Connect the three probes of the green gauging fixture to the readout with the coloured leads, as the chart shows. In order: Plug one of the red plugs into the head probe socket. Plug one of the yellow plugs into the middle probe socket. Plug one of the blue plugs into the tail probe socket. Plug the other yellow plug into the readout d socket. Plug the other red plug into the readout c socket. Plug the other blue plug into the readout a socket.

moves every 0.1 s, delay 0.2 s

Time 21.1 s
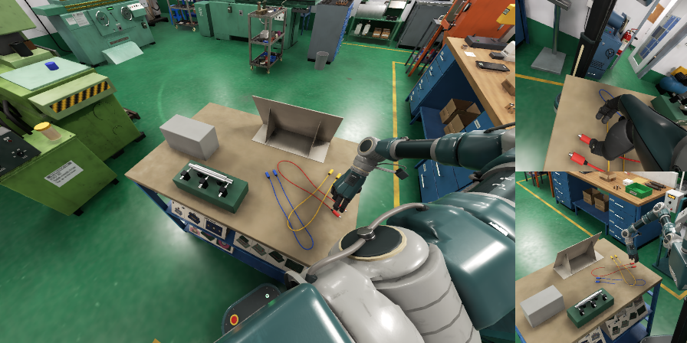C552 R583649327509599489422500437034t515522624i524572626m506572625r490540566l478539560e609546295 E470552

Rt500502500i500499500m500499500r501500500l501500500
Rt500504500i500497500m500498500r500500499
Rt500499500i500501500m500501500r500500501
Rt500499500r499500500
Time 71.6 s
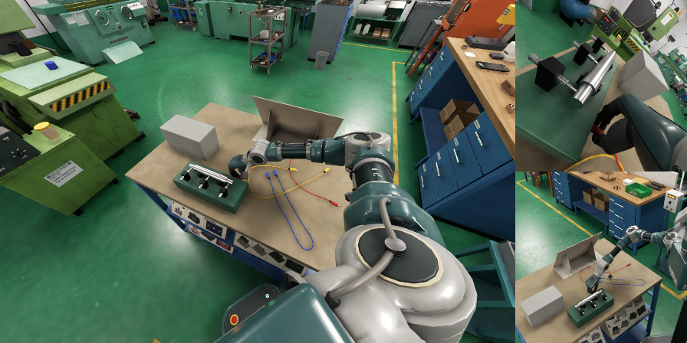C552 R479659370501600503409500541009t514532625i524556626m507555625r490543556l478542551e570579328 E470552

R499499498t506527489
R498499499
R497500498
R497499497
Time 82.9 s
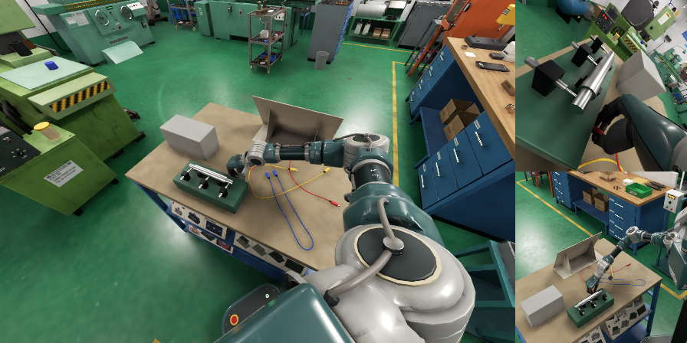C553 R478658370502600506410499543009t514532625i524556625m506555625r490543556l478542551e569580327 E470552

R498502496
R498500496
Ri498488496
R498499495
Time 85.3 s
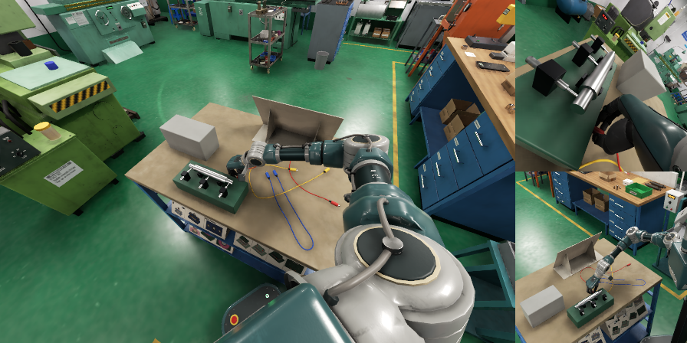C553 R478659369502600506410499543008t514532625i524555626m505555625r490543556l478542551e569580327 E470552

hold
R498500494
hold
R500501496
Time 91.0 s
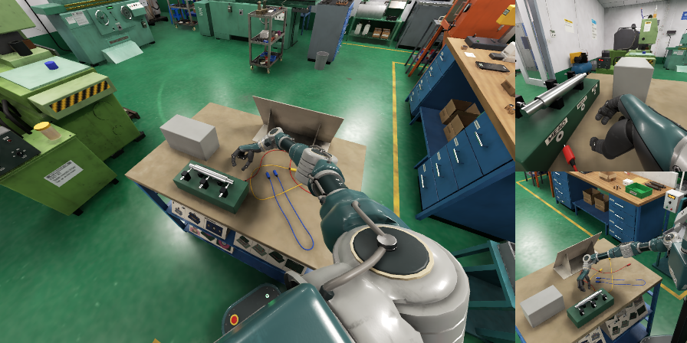C552 R479657383458575449411479542032t515523625i524570625m506570626r490541566l478539559e542594329 E470552

hold
hold
hold
hold
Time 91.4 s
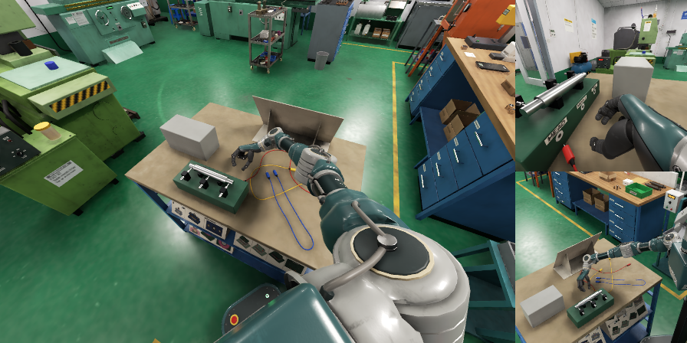C552 R479657384458575449411479542032t515523625i524570625m506570626r490541566l478539559e541594329 E470552

R500498497
R500498496
hold
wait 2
R501498497502501498500t500499500i500501500m500501500
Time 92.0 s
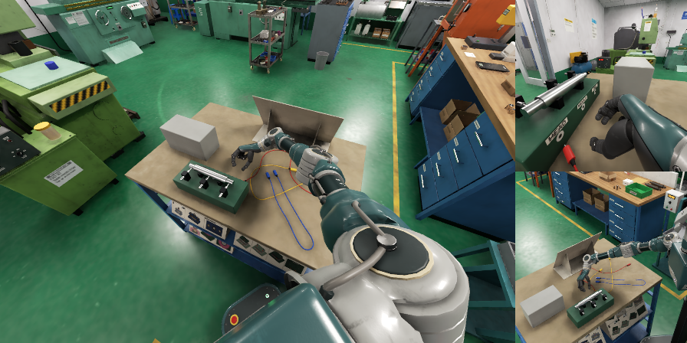C552 R479657383458575449411479542032t515523625i524570625m506570626r490541566l478539559e542594329 E470552

R502498494504502495500
R504498492506504491500e538493497
R504498490508505489500
R503498489509506489500
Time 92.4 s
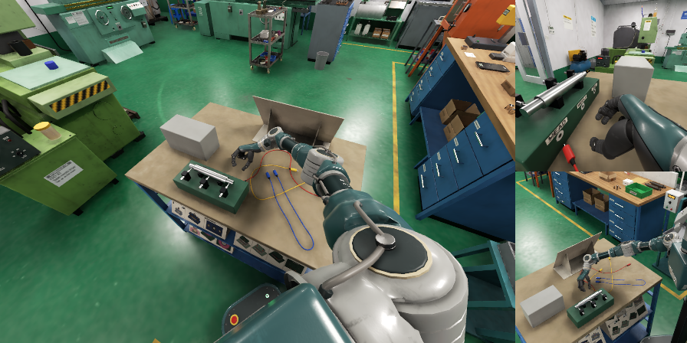C552 R480657383460578451411481542033t515523625i524571625m506571626r490541566l478539559e548594328 E470552

R502500488509506489500
R502500487509505489500
R501500487509505489500
R501501487509505489500
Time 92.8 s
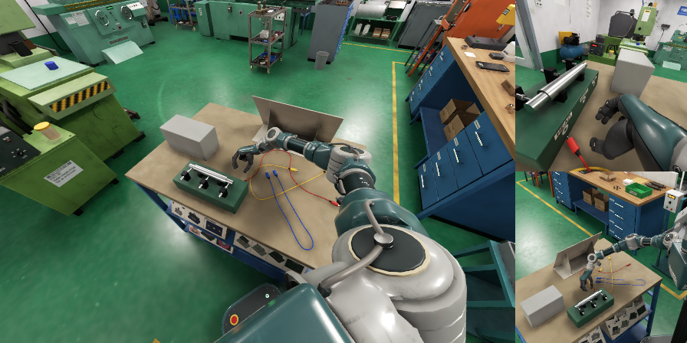C552 R481657380470588464413490547033t515523625i524571625m506571626r490541566l478539559e563589326 E470552

R501502486510505489500
R501502485510505489500
R501504484510505489500e505480505
R500508484510505490500
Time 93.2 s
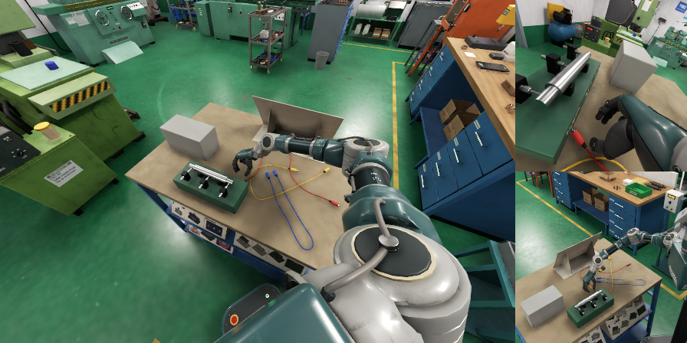C552 R482658376483596477415497553033t515523625i524571625m506571626r490541566l478539559e570582327 E470552

R499511484509505491500
R498511486507505494500
R498508490505503496500
hold
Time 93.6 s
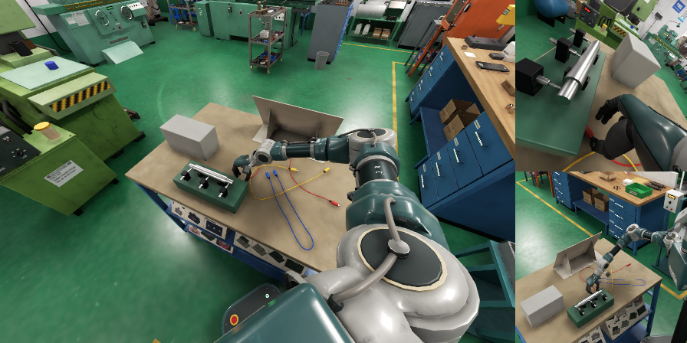C552 R483661370495600491419501558033t515523625i524571625m506571626r490541566l478539559e572576328 E470552

R500501498501501499500
hold
hold
hold
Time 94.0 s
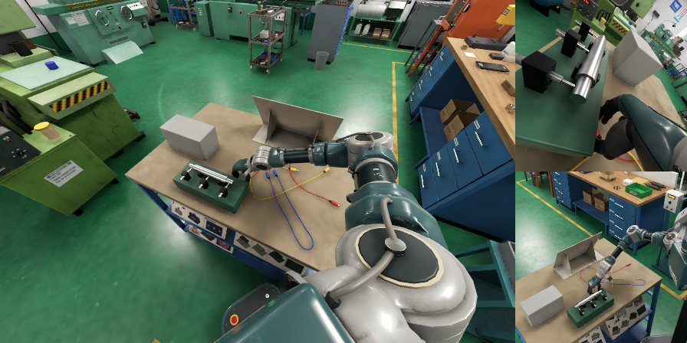C552 R483664368499600496421502561033t515523625i524571625m506571626r490541566l478539559e572578327 E470552

hold
hold
R499500500
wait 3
R500500498
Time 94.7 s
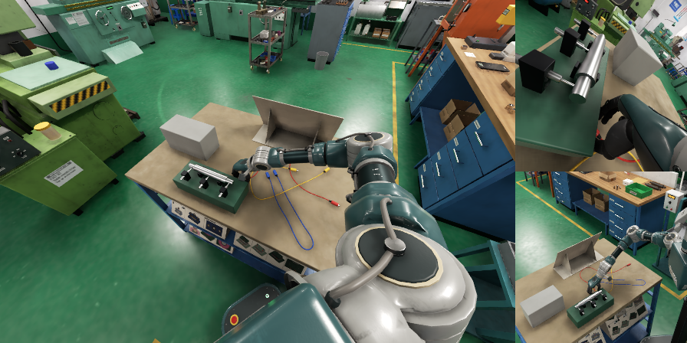C552 R483664368499600496421502561033t515523625i524571625m506571626r490541566l478539559e571579327 E470552

R500502498
R500504498501500499500
R499505498
R499505498
R499505498
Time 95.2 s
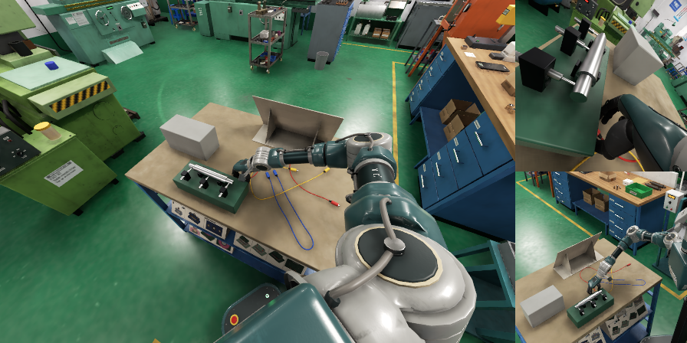C552 R483665368499600496421502561033t515523625i524571625m506571626r490541566l478539559e571579327 E470552

R499504498501499500500
R498504498
R499505498501500499500
R500499498500500500500
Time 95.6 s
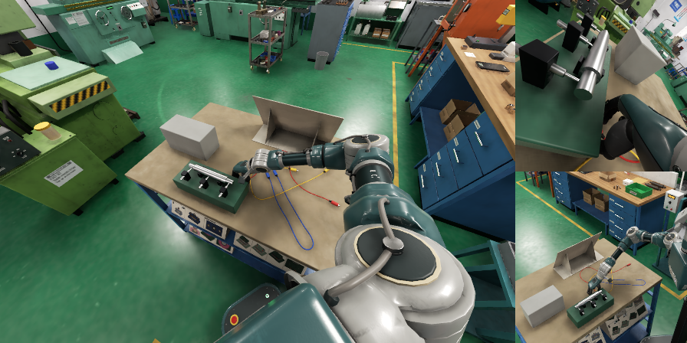C552 R483667368500600497421502561033t515523625i524571625m506570625r490541566l478539559e570580327 E470552

hold
hold
hold
hold
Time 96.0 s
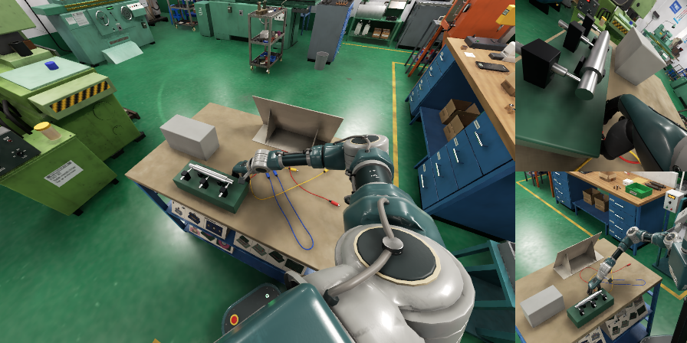C552 R482667368500600497420501560033t515522625i524571625m506570625r490541566l478539559e570580327 E470552

hold
Rt500504500i500497500m500497500
R500500498500500499500t500506500i500496500m500495500
Ri500496500
Rt500505500i500496500m500495500
Rt500505500i500496500m500495500
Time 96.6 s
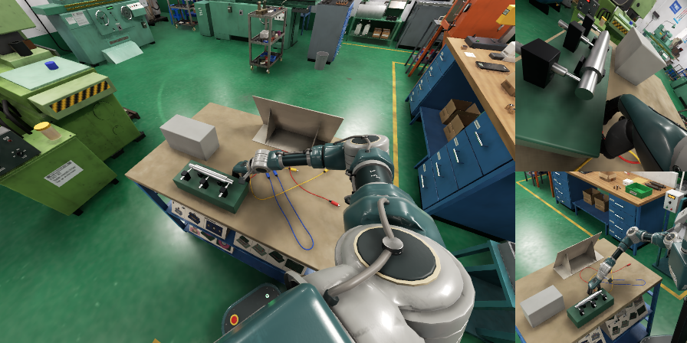C552 R483667368500600497420501560028t515525625i524568625m506568625r490541566l478539559e570580327 E470552

Ri500496500m500495500
Rt500505500i500495500m500495500
Rt500505500i499500500m500495500
Rt500500499m500495500
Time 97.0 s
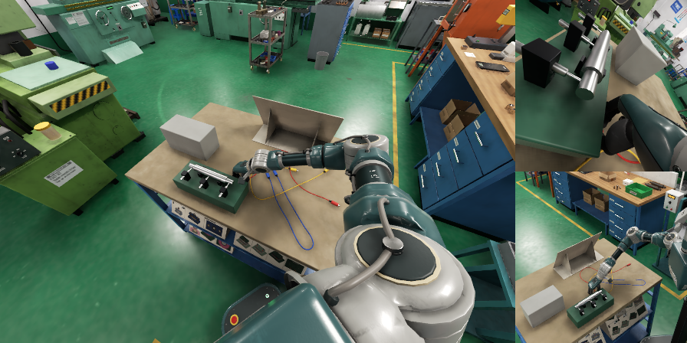C552 R483667368500600497420502560017t515531625i524564625m506562625r490541566l478539559e570580327 E470552

Ri500501500m500495500
Rt500506498i500496499m500499499
R499501499t501512498i500494499m500499499r500500498l501500498
Rt501514497i499493499m500498498r500500497
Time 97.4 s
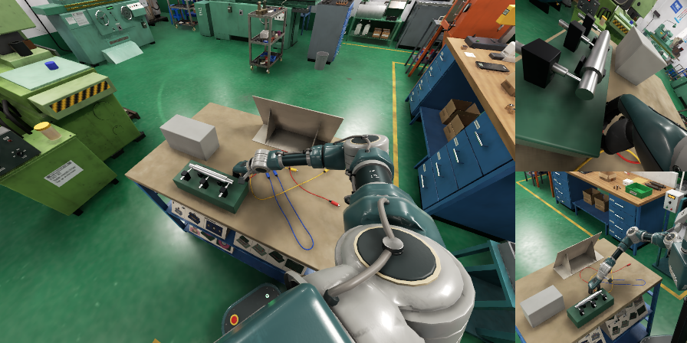C552 R483667368500600497420502560015t515531624i523564625m506557626r490541566l478539559e570580327 E470552

Ri499495499l501501497
Rt501511497m500496498r500500497
R500501498m500495498r500500497l501500498
Rl500500498
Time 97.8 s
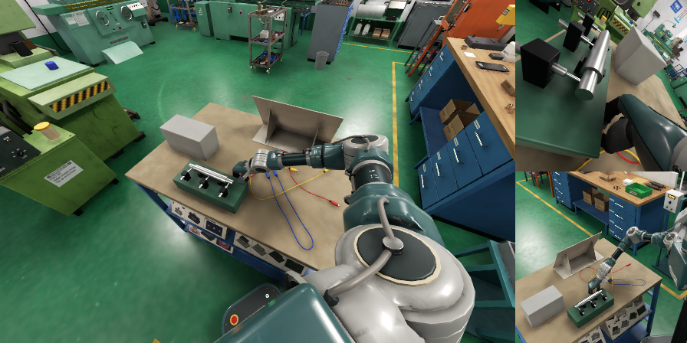C552 R482667369500600497420502560011t515534624i524562626m506558625r490541563l479539557e570580328 E470552

R500500498t502511497r500500497l500500498
hold
Rr500501497l500501498
hold
hold
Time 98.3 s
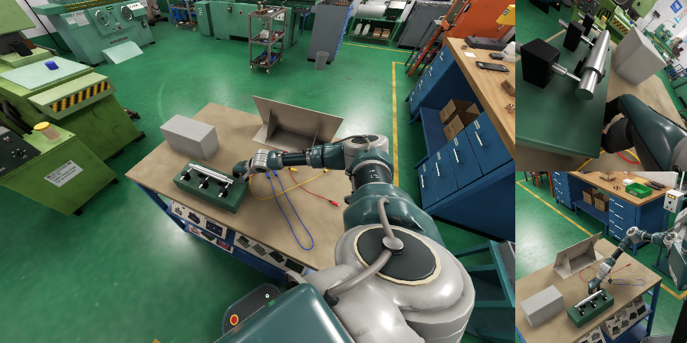C552 R482667368500600497420502560011t515534625i524562626m507558625r490541559l479540554e570580327 E470552

R501500500500499500500t502512496i499494498m499494497r500501498l500501498
R502500502500498500500t502514496i499493498m499493497
R503500504500496500500t502515495
R504498506500494500500r500501499
R503495507499494500500
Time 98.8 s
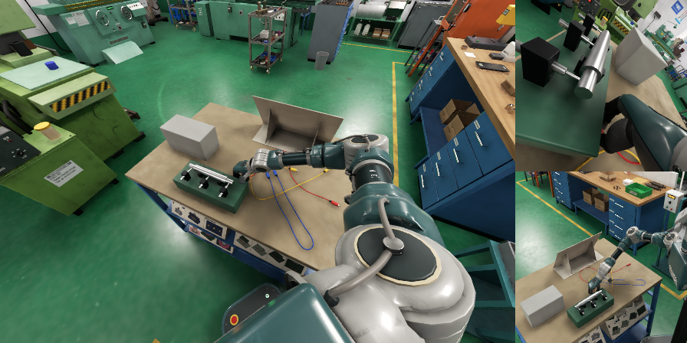C552 R483667369500600497420502559011t515534624i523562625m506558625r490542557l478542551e570580328 E470552

R502492506498495501500
R500491504497495502500
R500491504497495502500
R500491504496495503500
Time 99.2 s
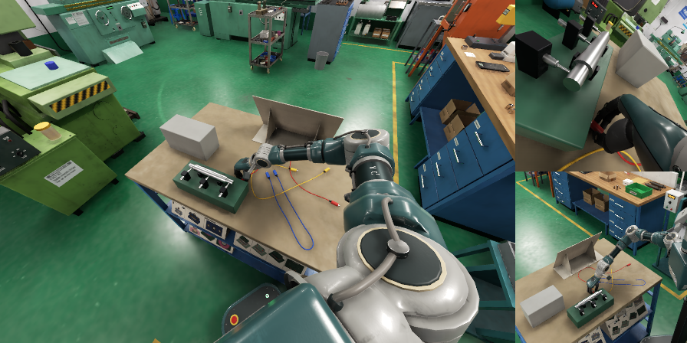C552 R484666372500600496415502553011t515535624i524562626m506558625r490543556l478542551e570577329 E470552

R499490503495494504500e497498502
R499490503494493504500
R498490503494493504500
R498493501494495504500
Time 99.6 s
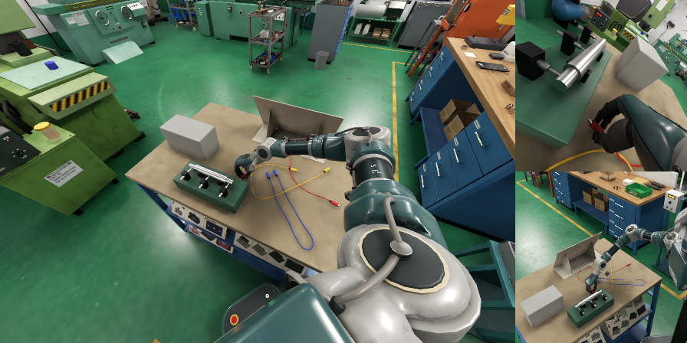C552 R484663374496599490411502546011t515535624i524562626m506558625r490543556l478542551e569576329 E470552

R498495500496496503500
R499497499
R499498498499499501500
hold
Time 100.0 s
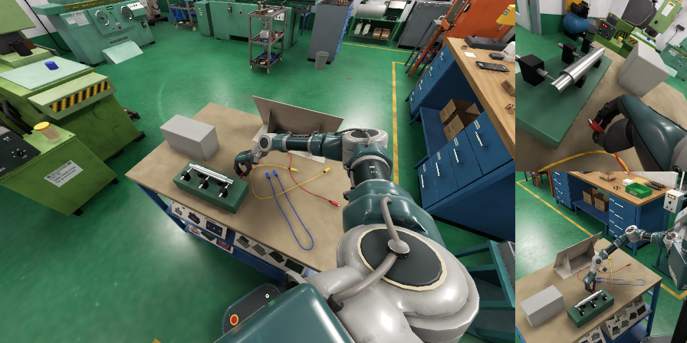C552 R484660375492598482408500539011t515535624i524562626m506558625r490543556l478542551e568578329 E470552

hold
hold
R499499497502499499500t502515495i499491497m500492496
R498499496504497498500t502516495
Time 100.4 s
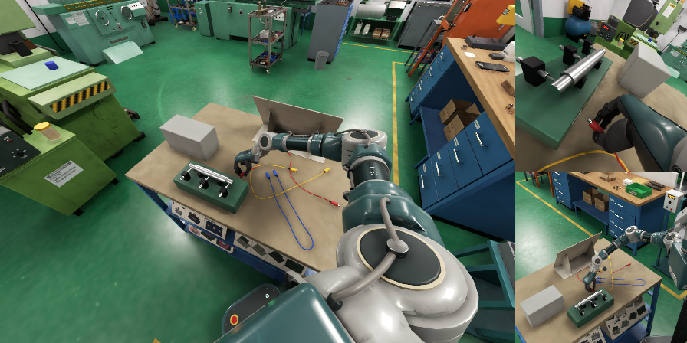C552 R484659374491598480408500538011t515535624i524562626m506558625r490543556l478542551e568578329 E470552

R496498494506495497500
R495498492507494497500
R495497492508493497500
R496498491508493497500
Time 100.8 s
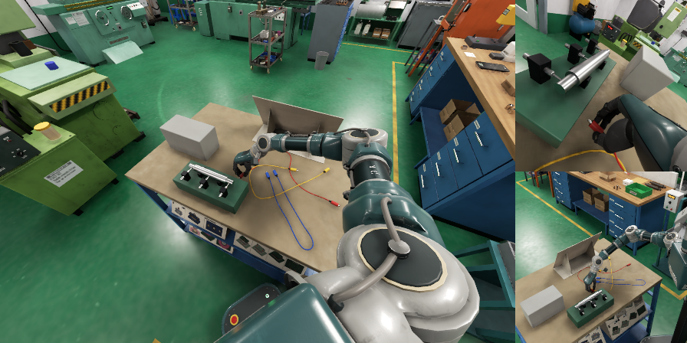C552 R483659373495599486406500534011t515534624i524562625m506558625r490543556l478542551e568577329 E470552

R497498493507495498500
R498499494505496499500
R499499496503498499500
hold
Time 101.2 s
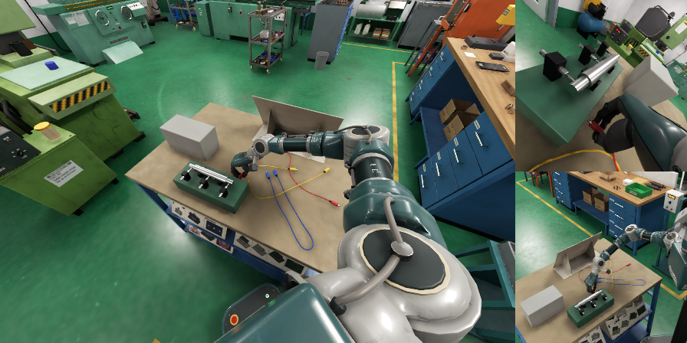C552 R482659371499600496403500526010t515534624i524562625m506558625r490543556l478542551e568575330 E470552

R499499499
hold
hold
hold
hold
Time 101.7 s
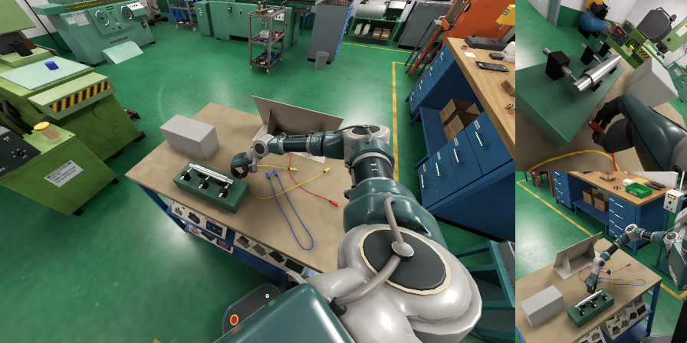C552 R481659371500600497403501525010t515534624i524562625m506558625r490543556l478542551e568575330 E470552

R499499497500501500500
R499498496
R499498496500501501500
R499499496t503517494
R499500496500501500500
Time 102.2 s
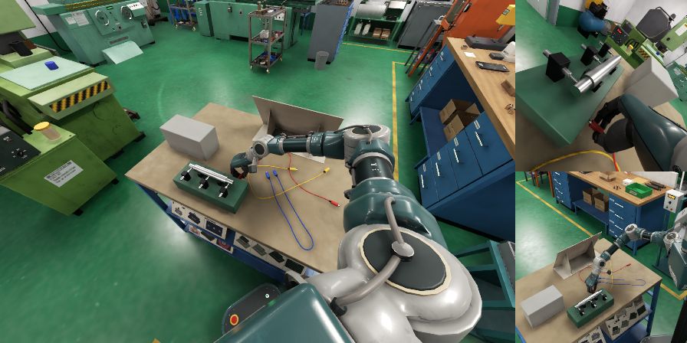C552 R481659370499600497403500526010t515534624i524562625m506558625r490543556l478542551e569575330 E470552

R499499496
hold
R499499496
R498499496
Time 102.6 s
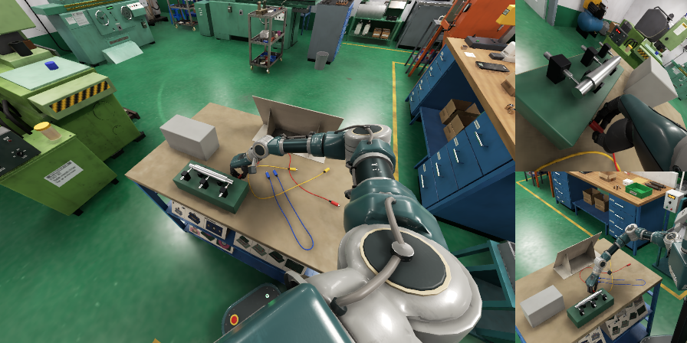C552 R481659370499600497404500527010t515535624i524562625m506558625r490543556l478542551e569575330 E470552

R498499495
R498499495
R500499498
hold
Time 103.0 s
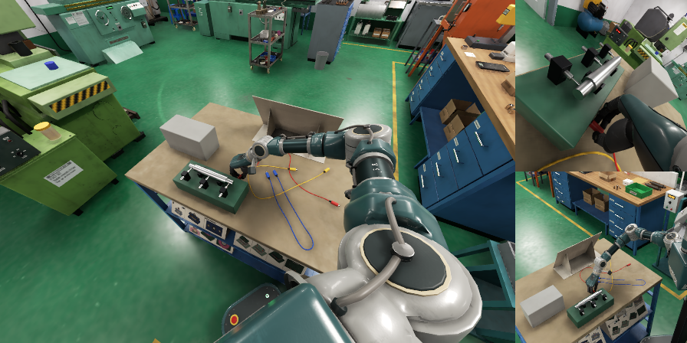C552 R481659369499600497404500527010t515535624i524562625m506558625r490543556l478542551e569575330 E470552

hold
hold
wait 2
Rt503518494i498490497m499491496
R499500498t503521492i498489496m499490495
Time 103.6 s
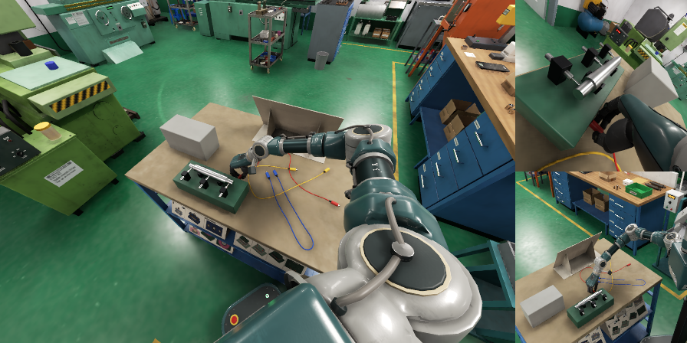C552 R481659369499600497404500527010t515535624i524562625m506558625r490543556l478542551e569575330 E470552

R499500497t503522492
R498499496
Rm500490495
R499499495
hold
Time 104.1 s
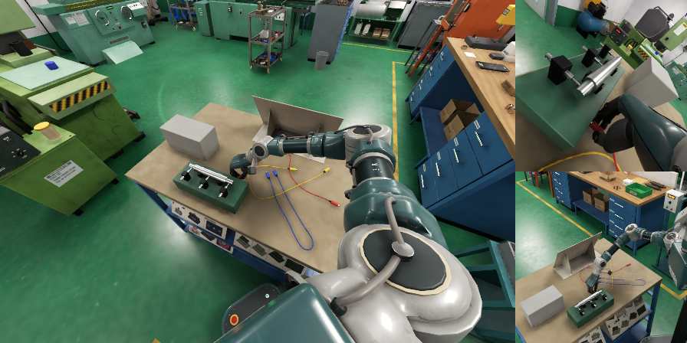C552 R480659369499600497404500527010t515535624i523561625m506558625r490543556l478542551e569575330 E470552

R499500495
R498500494
hold
R497499494
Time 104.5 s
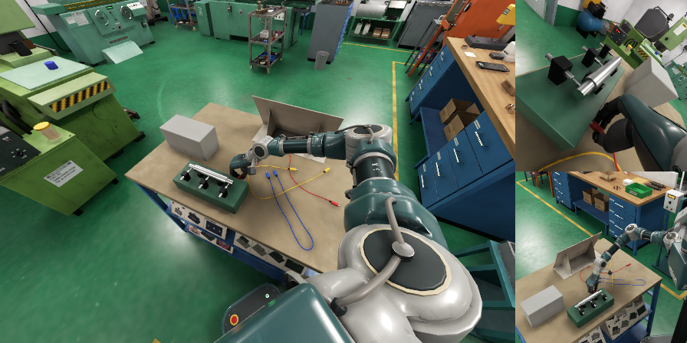C553 R481659369499600498404500527010t515535624i523561625m507558625r490543556l478542551e569574329 E470552

R497499493
hold
R497499493500499500500
R497499492
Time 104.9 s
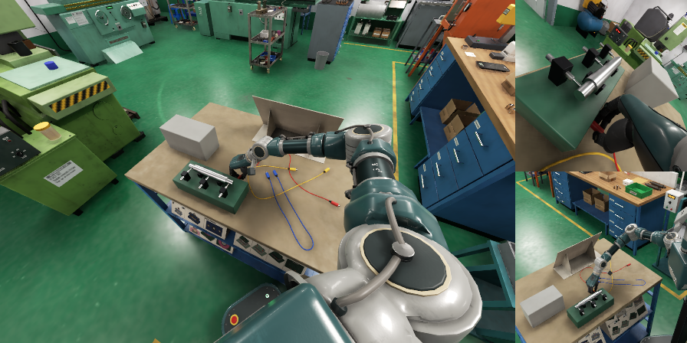C553 R480659368499600498404500527010t514535624i523561625m507558625r490543556l478542551e569574329 E470552

hold
R497500492
R497500492
hold
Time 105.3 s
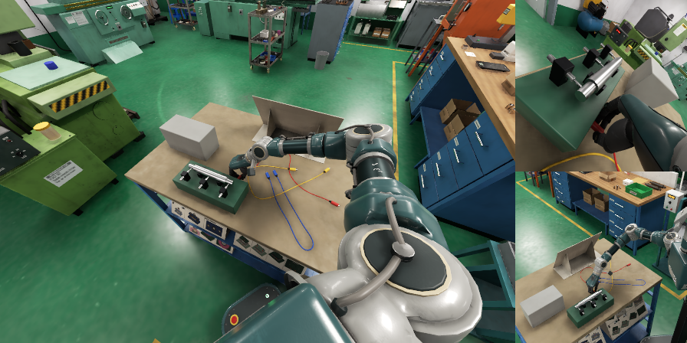C553 R480659368499600498404500527010t514535624i523561625m507558625r490543556l478542551e569574329 E470552

hold
R497500492t506528488i498486495m499487493
R497500491t506529487i498485495m499486493
R496500491
R496500490
hold
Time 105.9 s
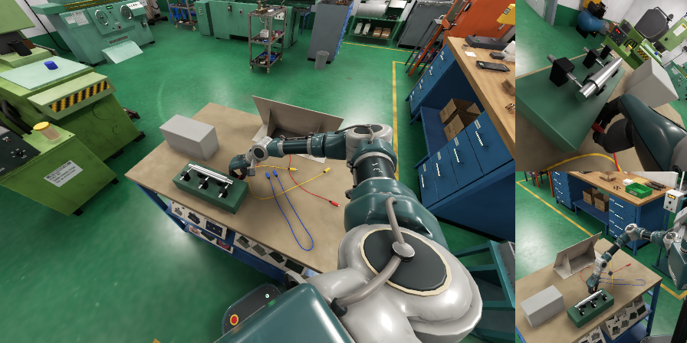C553 R480659367499600498404500527010t514535624i523561625m507558625r490543556l478542551e569574329 E470552

R496500490
hold
R495500489
hold
R495500489
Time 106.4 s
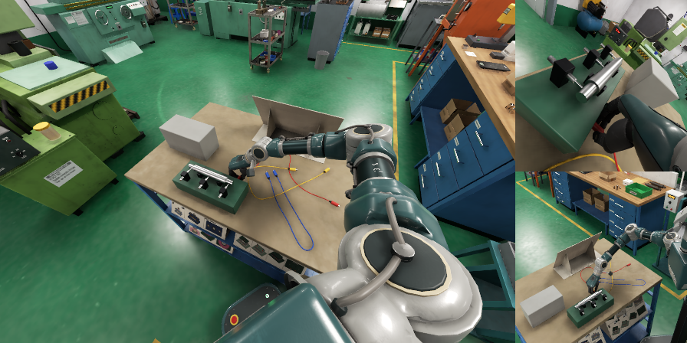C553 R480659367499600498404500527009t515535624i523561625m507558625r490543556l478542551e569574329 E470552

R494500488
hold
R494500488t504530486m498487493
hold
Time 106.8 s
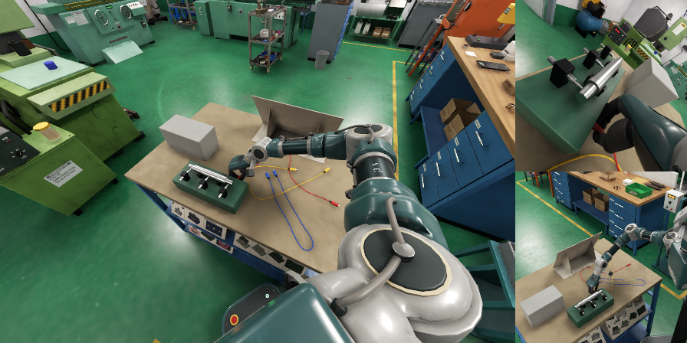C553 R479659367499600498404500528009t514535624i523561625m507558625r490543556l478542551e569574328 E470552

hold
hold
R495500490t505529488i499487495m500487494
R496500491t505526489i499488495m500488494
R496500493t504524490i500489496m500489495
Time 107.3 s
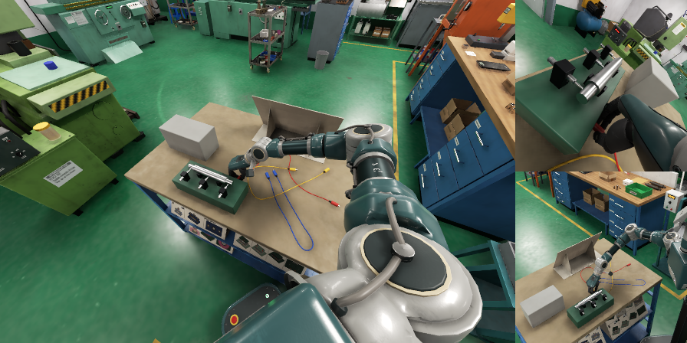C553 R479659366499600498404500528009t513535624i522561625m505558625r490543556l478542551e569574328 E470552

R497500494t504523491m500490495
R498500495t504522491i500490496
R498500496t503522492m500491496
R499500497t503521492i499491497
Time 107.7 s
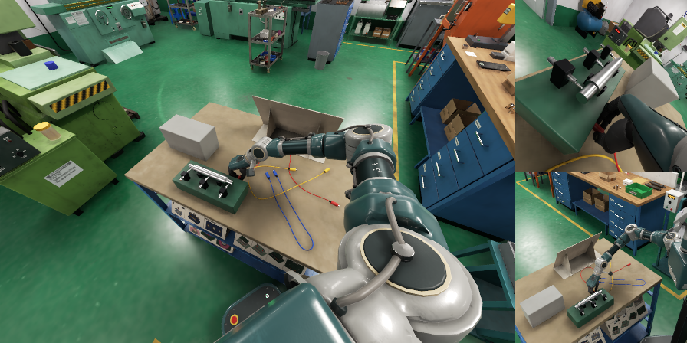C553 R479659367499600497404500528010t514535624i523561625m506558625r490543556l478542551e569574329 E470552

R499500498
R500500500
R500500501t502520493
hold
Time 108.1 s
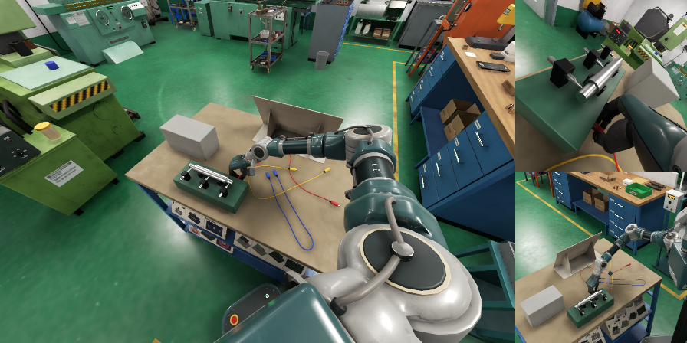C552 R480659368499600497404500527010t515535624i523561625m506558625r490543556l478542551e569575329 E470552

hold
hold
hold
hold
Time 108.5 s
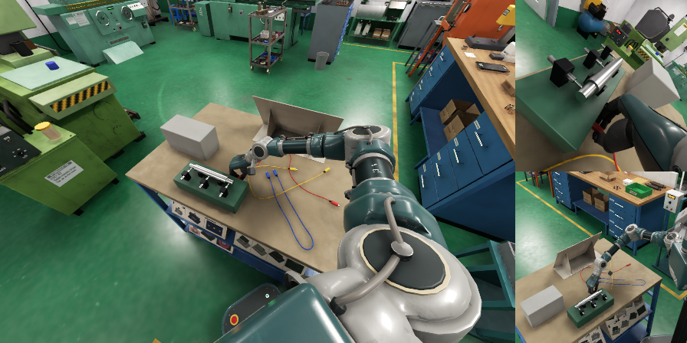C552 R480659368499600497404500526010t515535624i523561625m506558625r490543556l478542551e569575330 E470552

Rt500510497i500495499m500495498
Rt499500500i500499500m500499500
Rt500499500i500501500m500501500
Rt500499500i499502500m500502500
Rt499498500i500502500m500502500
Rt499498500i500503500m500503500
